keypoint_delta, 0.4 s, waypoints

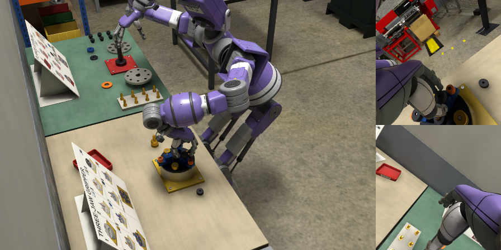R -266 880 1648, 0 100 0, -90 0 -43, 96, tips 15 -12 123, 21 106 124, 4 106 125, -13 107 122. L -38 1090 1151, 0 100 1, -95 0 -31, 31, tips 14 -23 124, 24 -69 125, 6 -70 125, -10 -40 66. Base. Camera 1211, -1 64 77, 100 2 0

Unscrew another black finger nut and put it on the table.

R500500500500500500500499499 L500500500508501501492501496t501495500i500504500m500505500r500500500 B500500500
